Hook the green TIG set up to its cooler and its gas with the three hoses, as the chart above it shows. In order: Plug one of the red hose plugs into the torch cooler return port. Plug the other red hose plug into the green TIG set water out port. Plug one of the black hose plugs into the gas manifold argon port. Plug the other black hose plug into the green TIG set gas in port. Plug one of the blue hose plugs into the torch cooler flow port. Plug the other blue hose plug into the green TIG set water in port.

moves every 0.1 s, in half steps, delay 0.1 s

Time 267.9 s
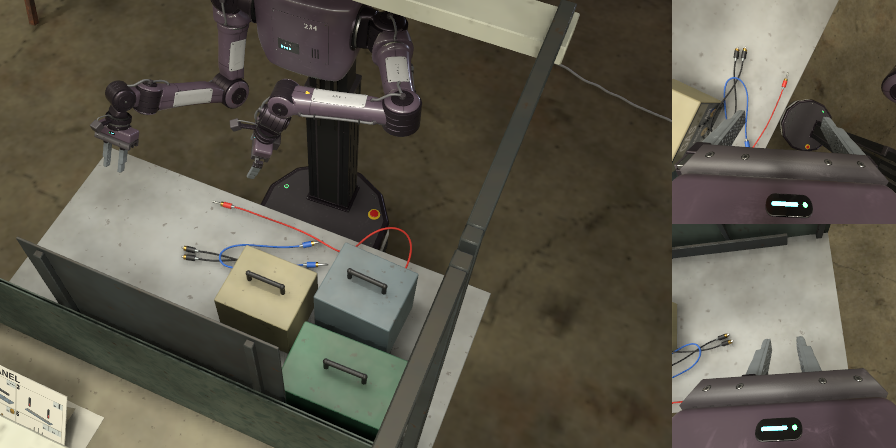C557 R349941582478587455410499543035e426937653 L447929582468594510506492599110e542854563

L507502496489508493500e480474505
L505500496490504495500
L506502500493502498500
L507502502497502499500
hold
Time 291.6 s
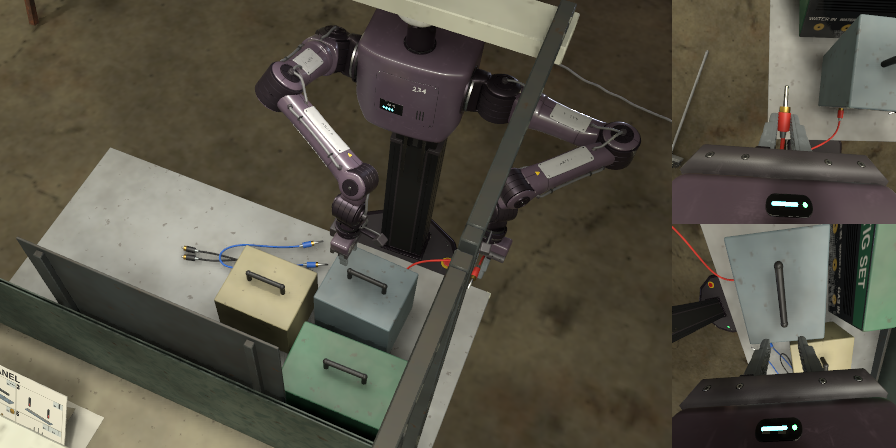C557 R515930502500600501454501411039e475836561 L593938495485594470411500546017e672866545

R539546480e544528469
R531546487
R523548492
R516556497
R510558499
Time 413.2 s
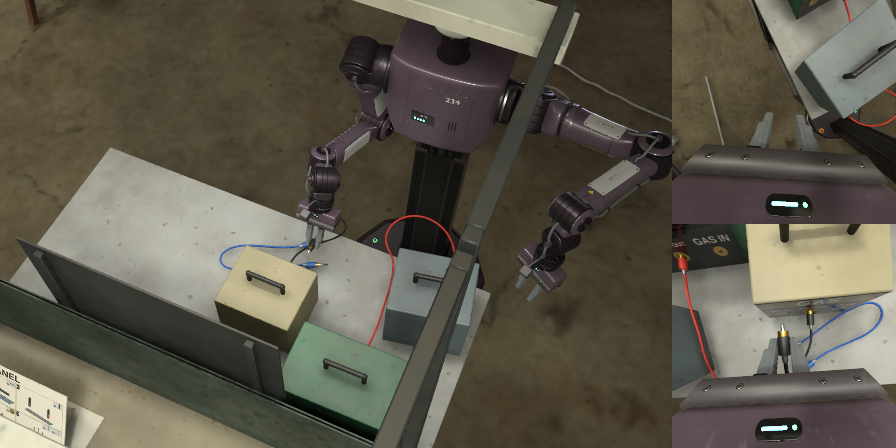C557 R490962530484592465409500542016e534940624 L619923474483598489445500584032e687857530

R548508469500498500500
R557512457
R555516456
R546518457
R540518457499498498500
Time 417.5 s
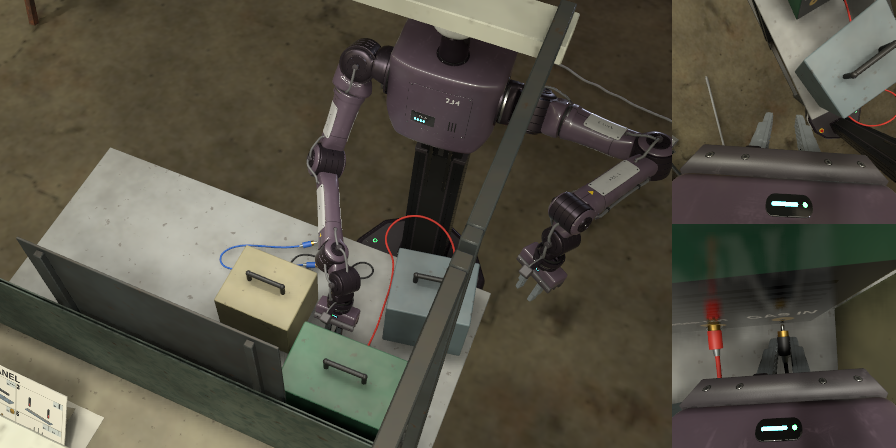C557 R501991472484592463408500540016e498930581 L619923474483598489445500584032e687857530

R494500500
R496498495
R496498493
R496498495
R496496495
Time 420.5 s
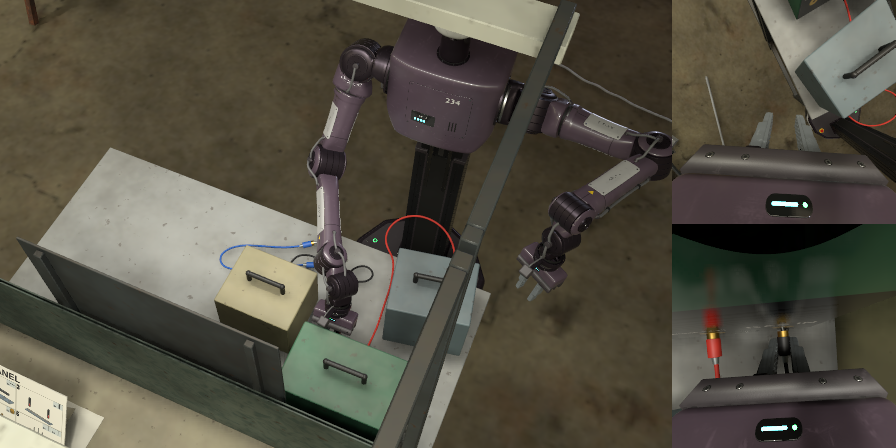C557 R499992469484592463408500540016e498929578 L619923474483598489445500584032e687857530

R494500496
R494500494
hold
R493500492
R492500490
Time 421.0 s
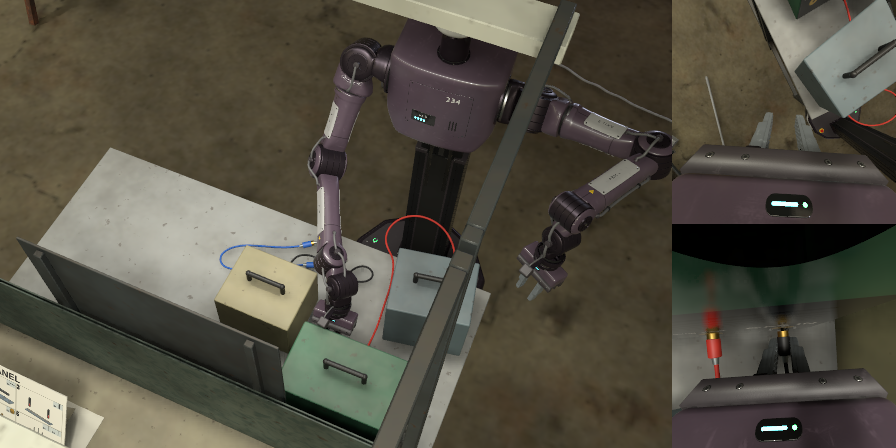C557 R499992469484592464408499540016e499928577 L619923474483598489445500584032e687857530

R492500490
R492500488
R492500490
R494500489
R494502487
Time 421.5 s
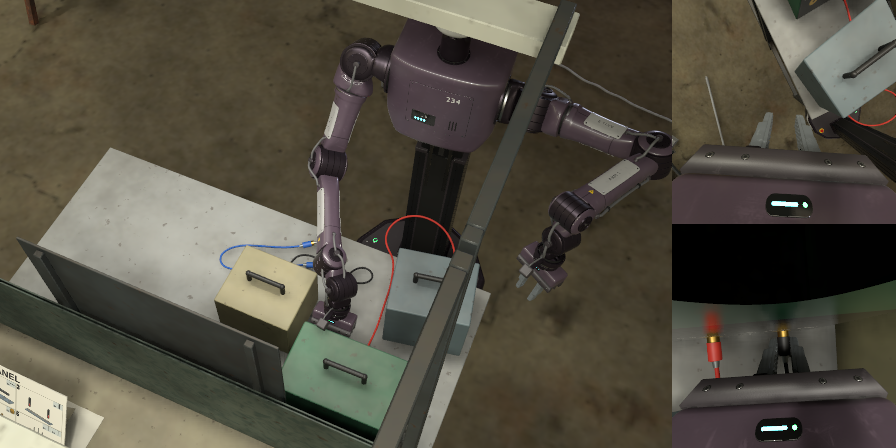C557 R499992468484592464408499540016e499927576 L619923474483598489445500584032e686857530

R493502486
hold
hold
R494502487
R495502491
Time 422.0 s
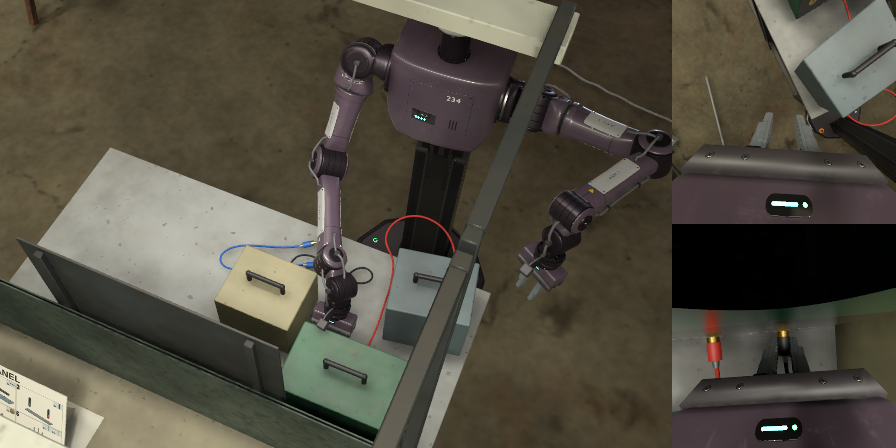C557 R499992468484592465408499540016e499927575 L619923475483598489445500584032e686856529

R496502495
R498502501
R499502504
R500502506
R501502508
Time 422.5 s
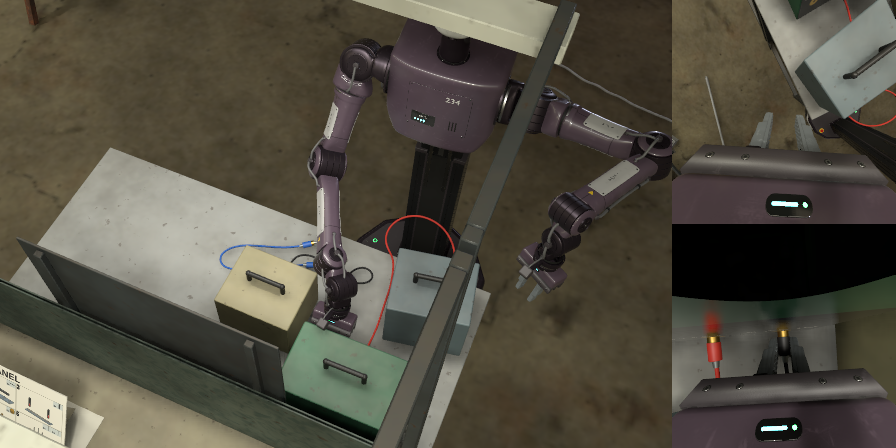C557 R499992468484592463408500540016e498928577 L619923474483598489445500584032e687857530

hold
hold
R499496504500500500500
hold
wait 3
R499496504500500500500e523508499
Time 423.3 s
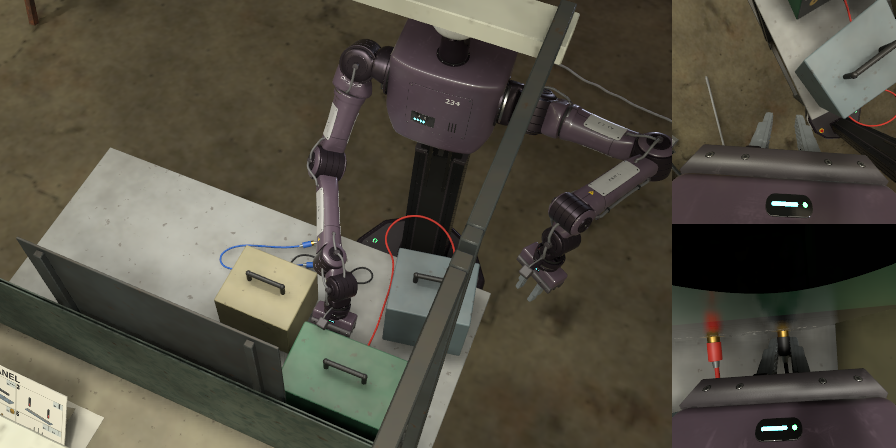C557 R499992468484591463408500540016e498928578 L619923474483598489445500584032e687857530

Re539516503
R499496504500500500500e543514502
Re542510498
Re541508496
Re540504495
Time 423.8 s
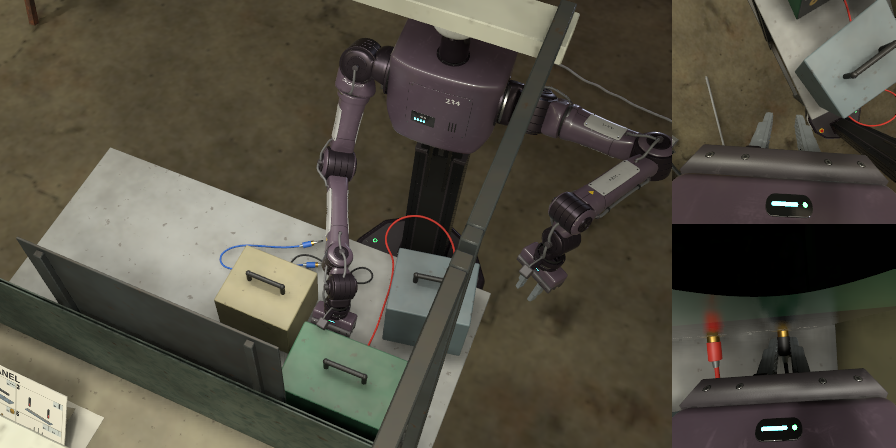C557 R499992468484592463408500540016e509932580 L619923474483598489445500584032e687857530

Re541502490
Re542498488
R499498504500500500519e542496486
R500498506
R503500508
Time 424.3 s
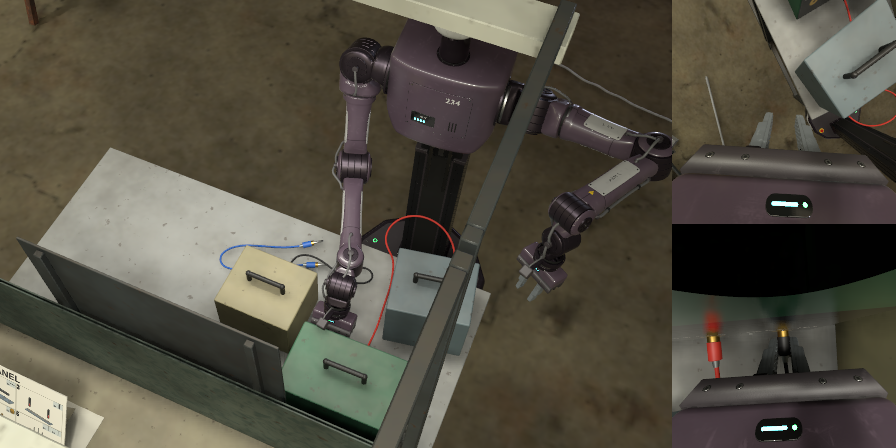C557 R499992468484592463408500540016e519933578 L619923474483598489445500584032e687857530

hold
hold
hold
hold
hold
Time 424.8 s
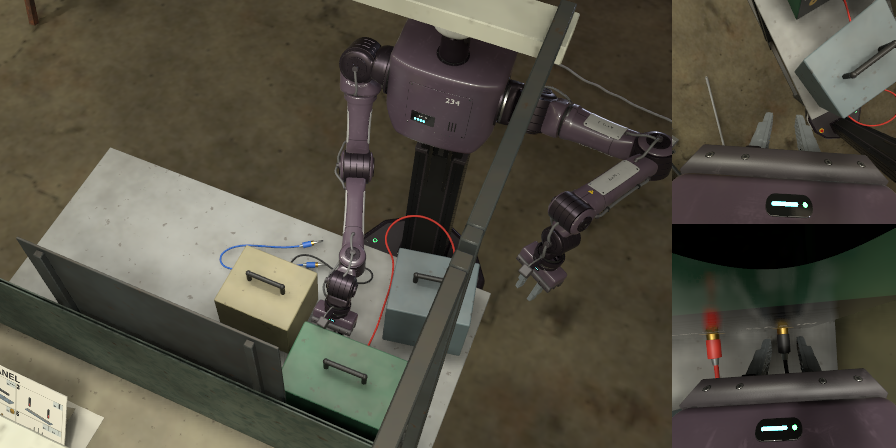C557 R499992469484592463408500540035e519933579 L619923474483598489445500584032e687857530

R499498504
R503482514
R505464526
R511450538500498500500
R518446551502492499500
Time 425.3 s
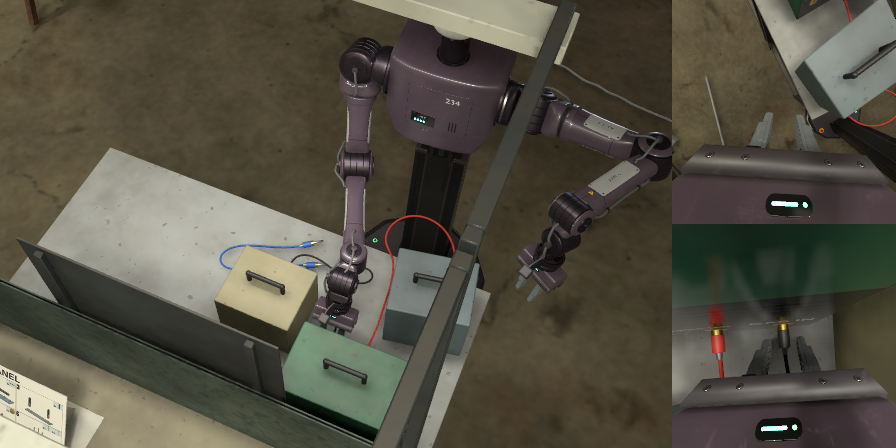C557 R500987472484592463408500540035e518936584 L619923474483598489445500584032e687857530

R524448564502482499500
R528454577504474499500
R528460588506468498500
R525466593506466498500
R522472588506466500500
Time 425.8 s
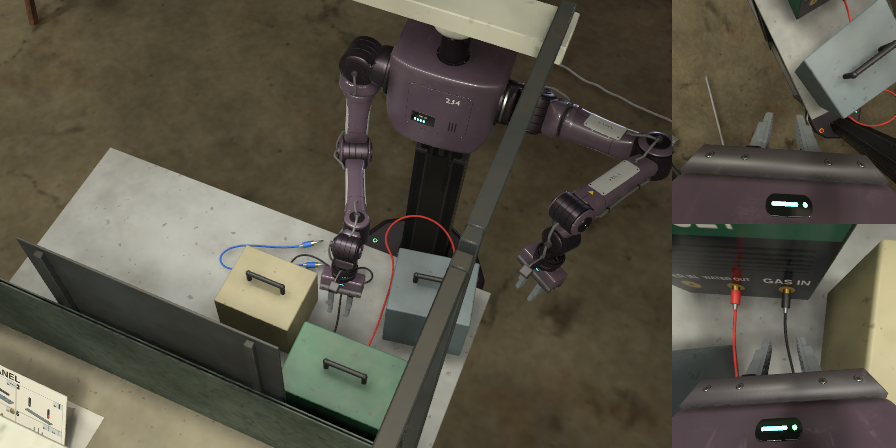C557 R507974492493593463402500519035e520941603 L619923474483598489445500584032e687857530

R517476581506466500500
R514486567504466499500
R512496553504468499500
R504498543504468501500
R496500537503468501500
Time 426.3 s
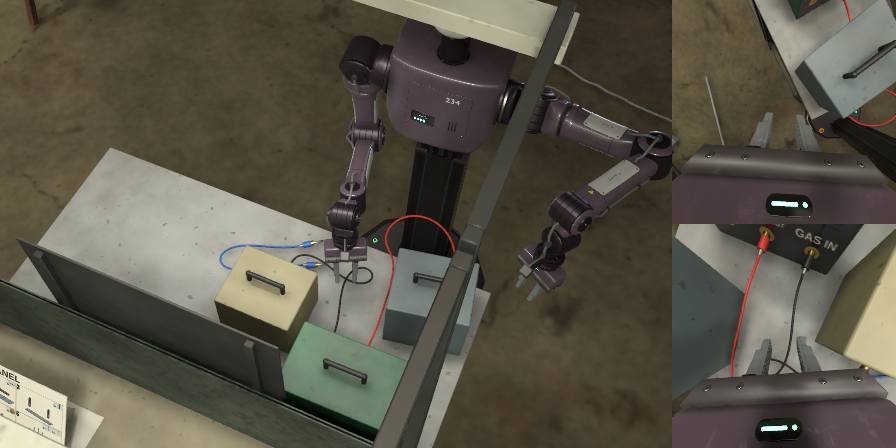C557 R512970510504594467401500487035e531941614 L619923474483598489445500584032e687857530

R494500525502478499500e522496501
hold
Re480504498
Re473504496
Re471504495
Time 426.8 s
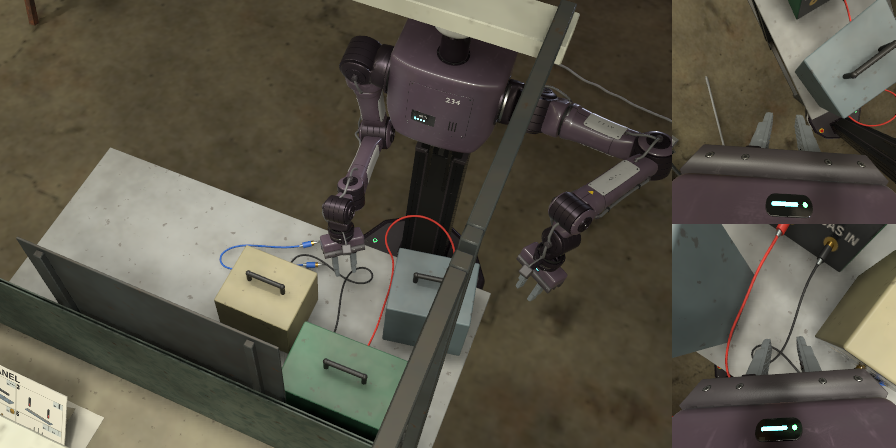C557 R511970514508595469403500474035e532941615 L619923474483598489445500584032e687857530

Re477504493
Re478504491
Re476502487
R496500512501492502504
R488502527501480502500e506498504
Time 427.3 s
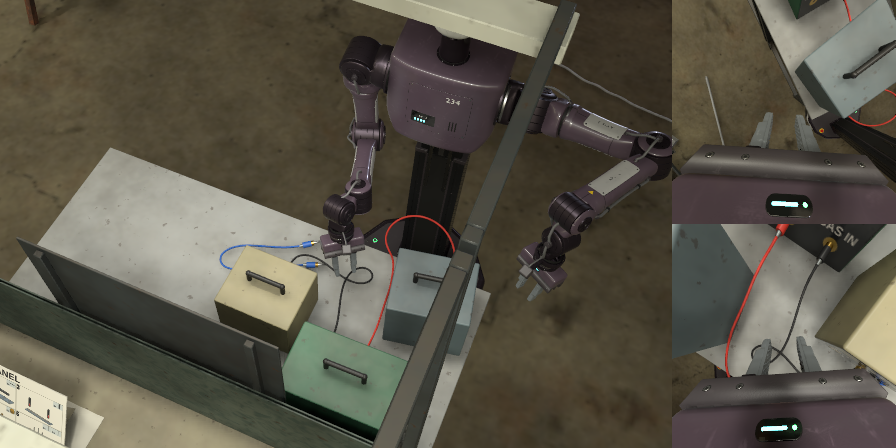C557 R511970515508595469404500474035e527942614 L619923474483598489445500584032e687857530

R483502537500470500500
R482506540502466499500
R479508537503466501497
R476508536503468501500
R474506534501468502500
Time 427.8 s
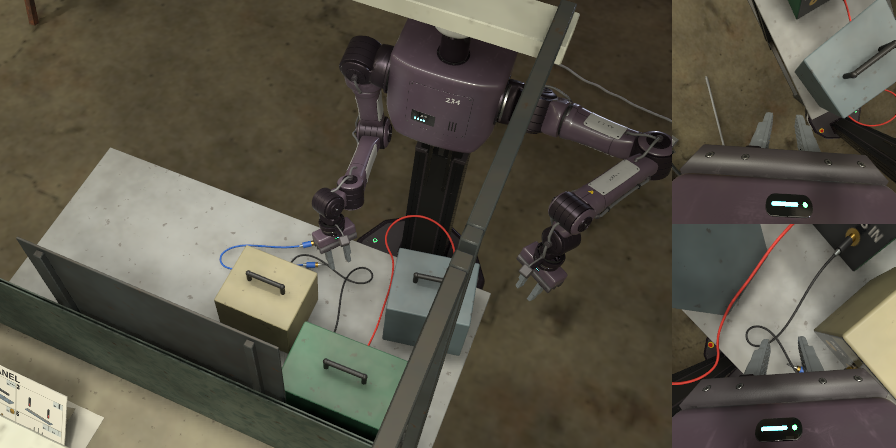C557 R506971524516595474415499447039e534941615 L619923474483598489445500584032e687857530

R472506537501468502500
R475504538503466501500e491502499
R474504536503466501500
R472504535503468501500e487504498
R474506536501468502500
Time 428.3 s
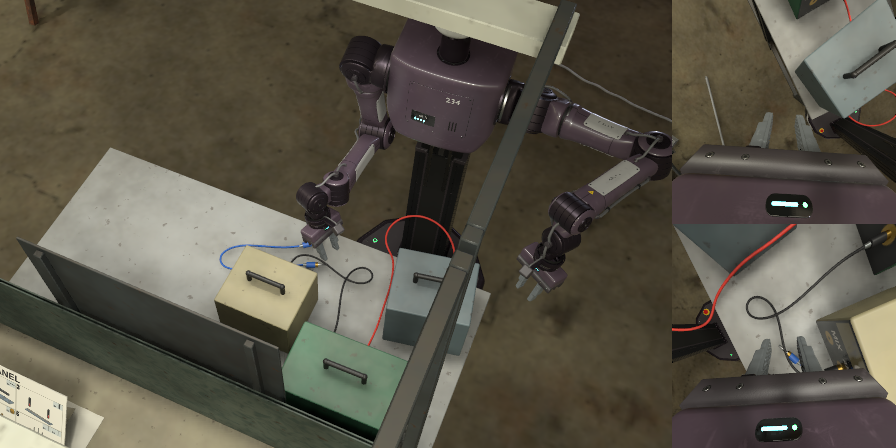C557 R499973533522596481436500423036e534941615 L619923474483598489445500584032e687857530

R474506536501466502504
R478506533503466501500
R478506533503468501500
R476508534500468500500
R476510536500468500500
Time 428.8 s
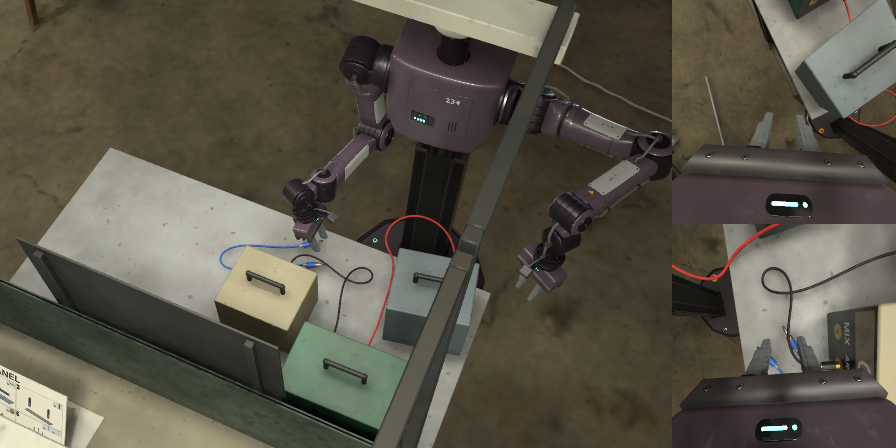C557 R492975542525596490463500407040e533941615 L619923474483598489445500584032e687857530

R474512534500468500500
R472516535500466500500
R474520534500466500500
R476524534500468500503e487502506
R479524532500468500500
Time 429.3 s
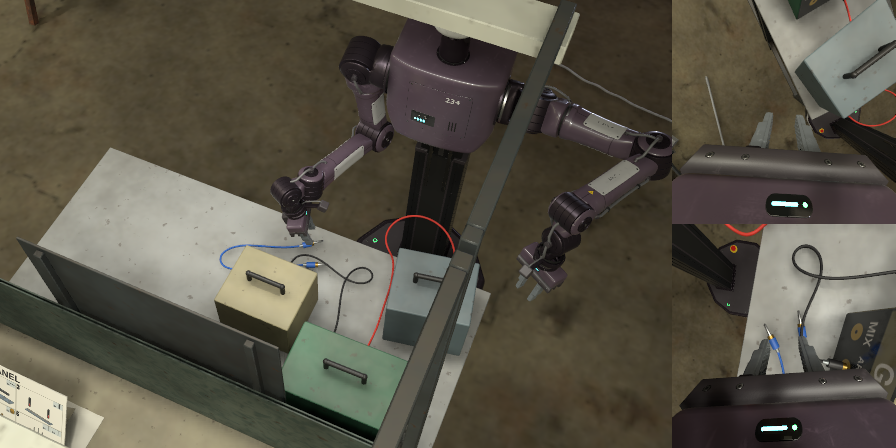C557 R485979551528596498494500400040e532941615 L619923474483598489445500584032e687857530

R485528530500466500500
R491532529500466500500
R497536522500474500496
R503536514501486502500
R506530506
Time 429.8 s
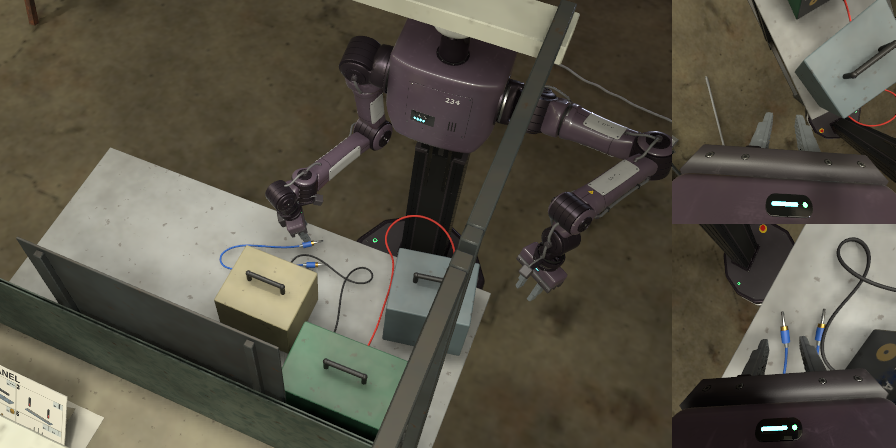C557 R483988557527596507522500403043e532941617 L619923474483598489445500584032e687857530

R503514503498500501506
hold
R499500503
hold
hold
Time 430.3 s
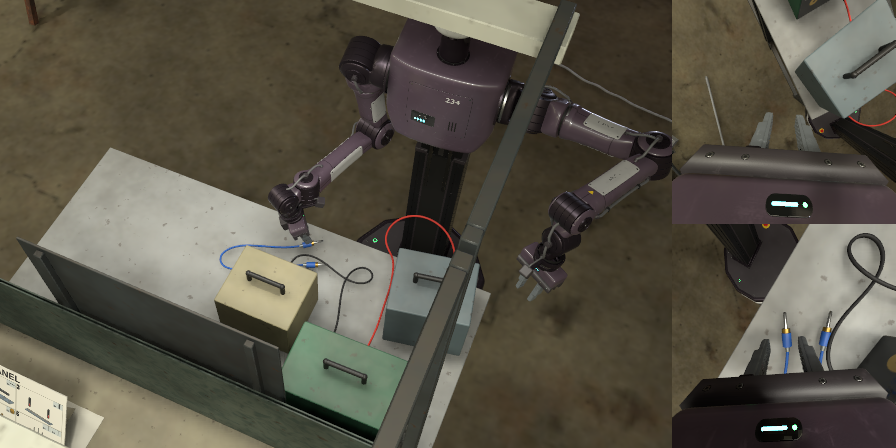C557 R483991558526596506523500403039e533941617 L619923474483598489445500584032e687857530

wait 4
R500498500
hold
hold
hold
R501520504502500493503
R501540504502502489496
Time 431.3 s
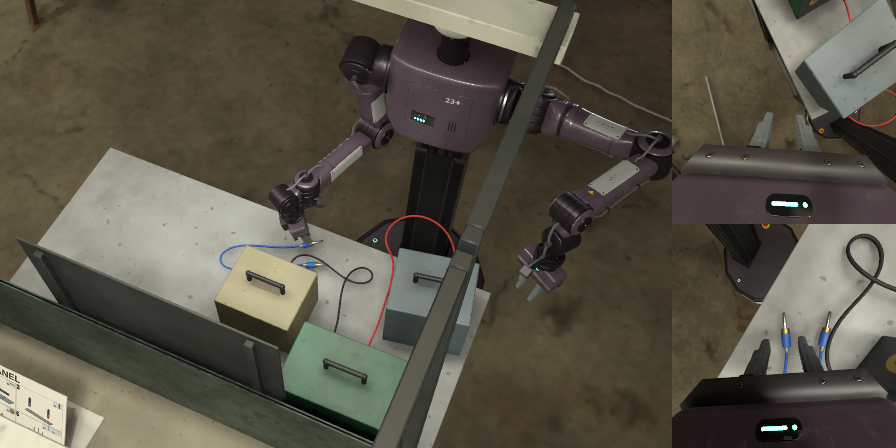C557 R484993558528596507523500403039e533941616 L619923474483598489445500584032e687857530

R503548501502502487500
R501546502502502489500
R501528502502500493506
hold
hold
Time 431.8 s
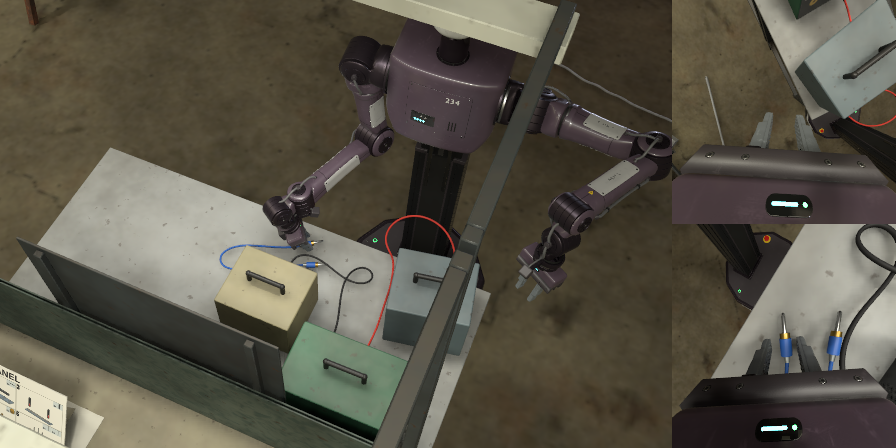C557 R484999557537593509522500402035e533941611 L619923474483598489445500584032e687857530

hold
hold
hold
hold
R497502499
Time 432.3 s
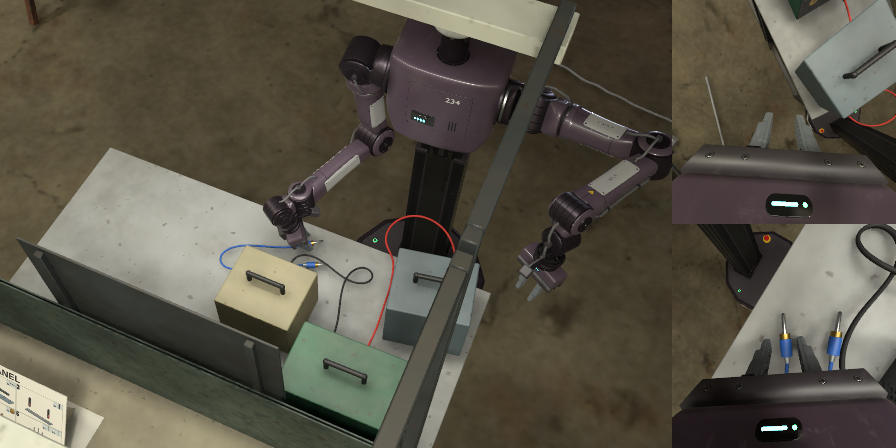C557 R484999557536593508522500402036e533941611 L619923474483598489445500584032e687857530

R499504496
R499506496
R500506500
R499504503
R499504503
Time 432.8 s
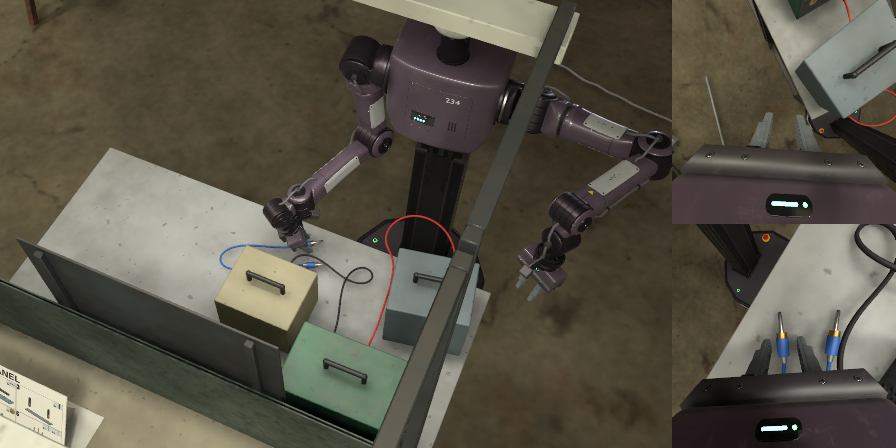C557 R484999556536593508522500402036e532941610 L619923474483598489445500584032e687857530

R499504503
R501504504
hold
R501502502
R501504502
R499500503
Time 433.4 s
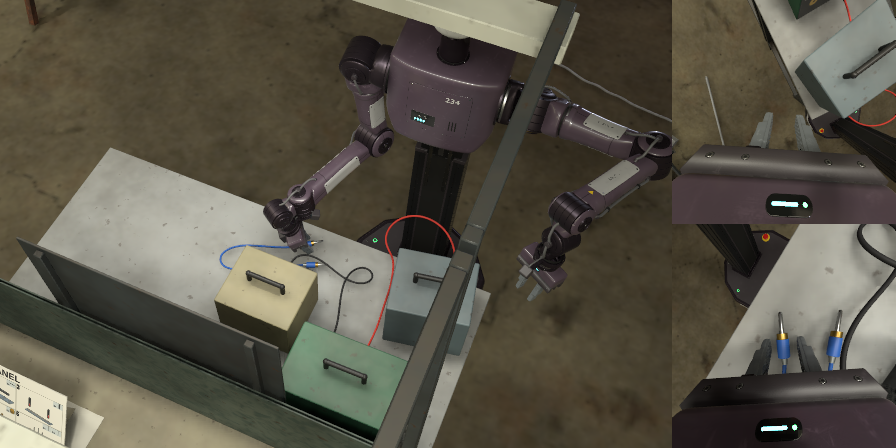C557 R484999557536593508522500402036e532941610 L619923474483598489445500584032e687857530

R500500500
R500500500
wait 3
R499500503500500500464
R501500502
hold
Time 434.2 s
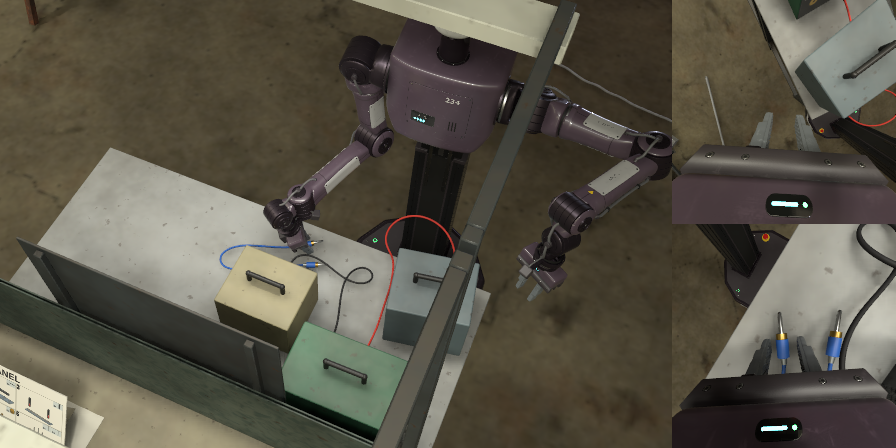C557 R485999556536593508522500402036e532941610 L619923474483598489445500584032e687857530

hold
hold
hold
hold
hold
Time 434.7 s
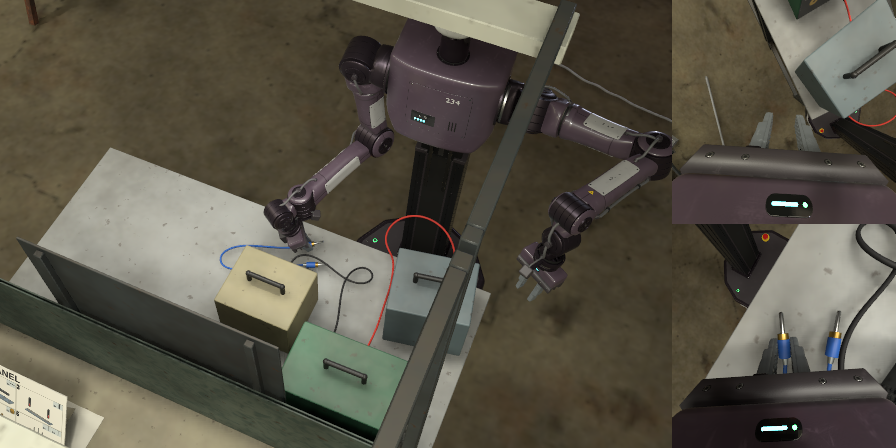C557 R485999556536593508522500402016e532941610 L619923474483598489445500584032e687857530

hold
hold
hold
R498500505
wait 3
R500486500499508504500
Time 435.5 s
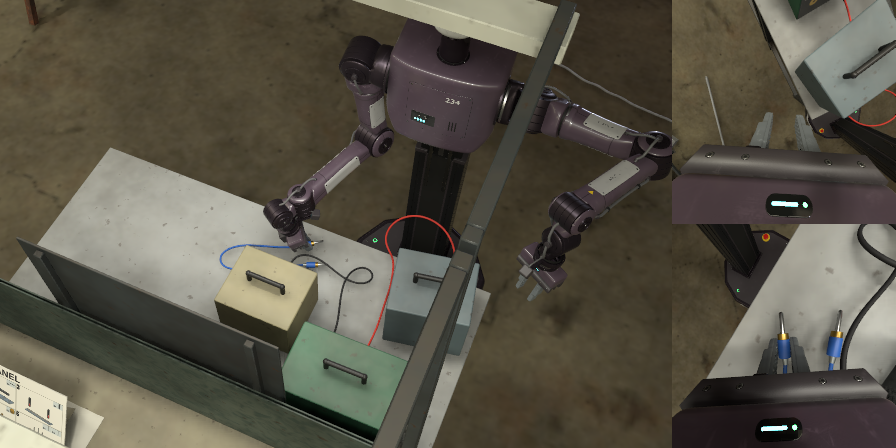C557 R485999557536593508522500402016e532941610 L619923474483598489445500584032e687857530

R499472496497514510500
R496464495497522510500
R499498503500500500500
hold
R499508503
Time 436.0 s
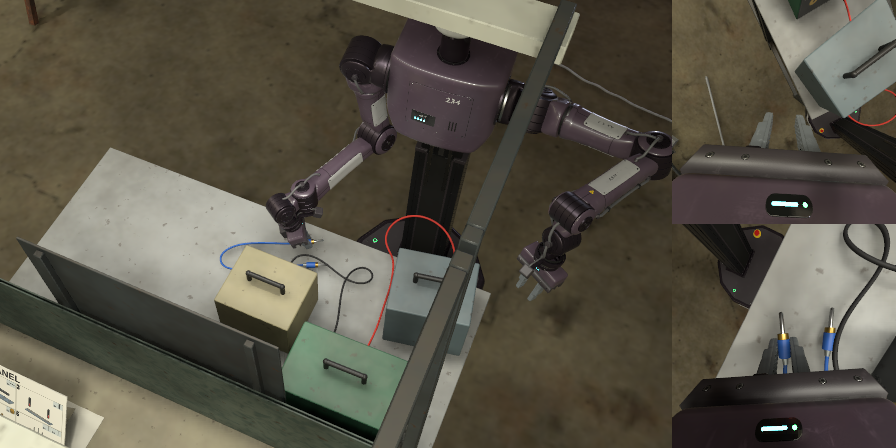C557 R485999556533594506517500401016e534941612 L619923474483598489445500584032e687857530

hold
hold
R499498503
R486496503498508501500
R473492503499516503500
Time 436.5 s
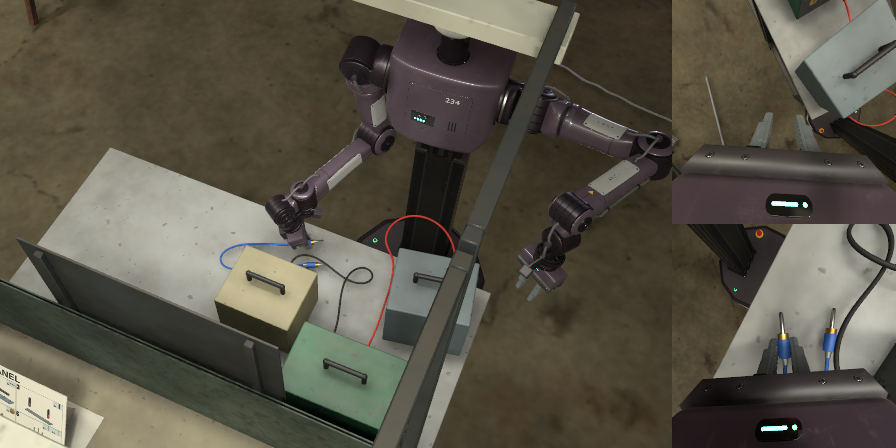C557 R483999556533594505514500401016e534941611 L619923474483598489445500584032e687857530

R463486502499524503500
R458482502499532503500
R465482502501534504500
R472484503501532504500
R473484503501532504500
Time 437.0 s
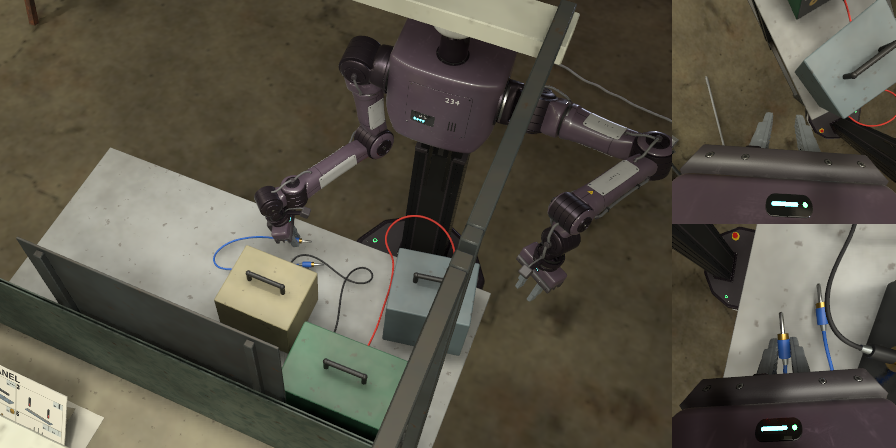C557 R474997556530595496486500401016e532941608 L619923474483598489445500584032e687857530

R477486501501534504500
R478488499501534504500
R478488499499532504500
R476484498499532503500
R476482498500534500500
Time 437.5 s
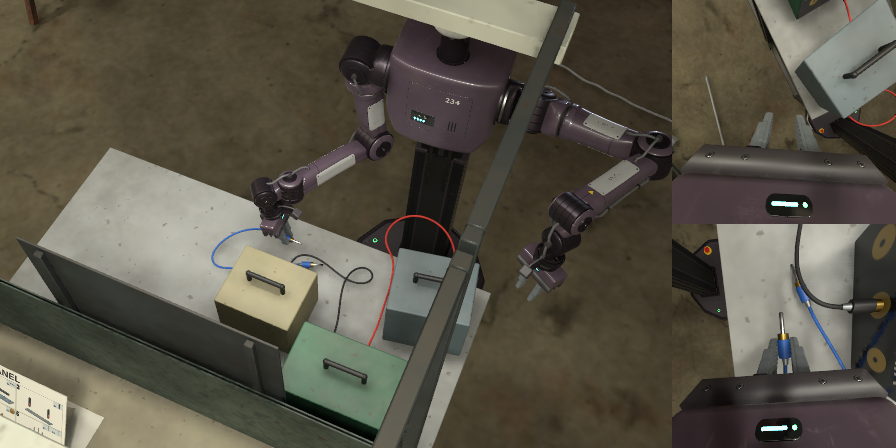C557 R468993555524596487456499410016e532941607 L619923474483598489445500584032e687857530

R476478498499534498500
R477474500497534497500
R478474497497534497500
R479474494497532497500e485500493
R477474495497532497500
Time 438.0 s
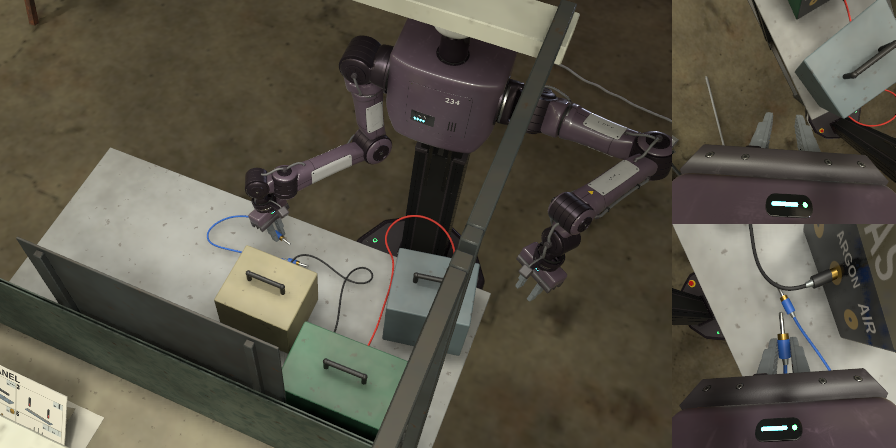C557 R462986554521595478429499429016e530941604 L619923474483598489445500584032e687857530

R475472494497532499500
R474470492497534499500
R472468493497534497500
R470468493494532496500
R468468492492532496500
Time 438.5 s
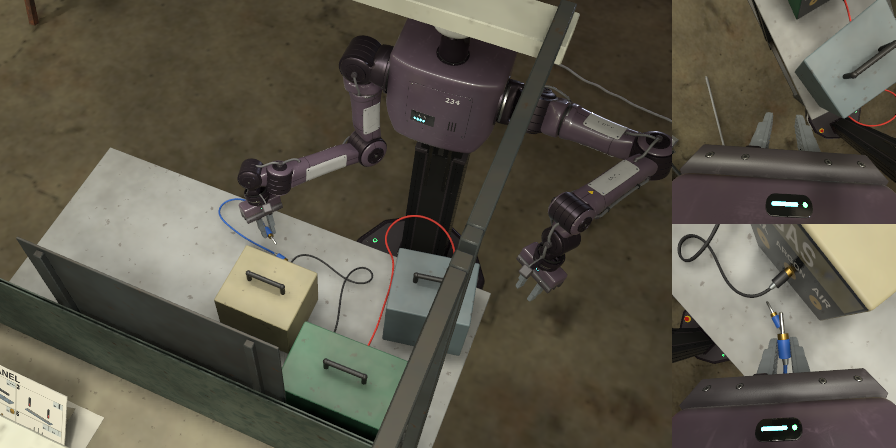C557 R455978551515594469411499455016e526940601 L619923474483598489445500584032e687857530

R467464490491532499500
R464460489489530499500
R463456491489530498500
R459454493489532498500
R458454493489532498500
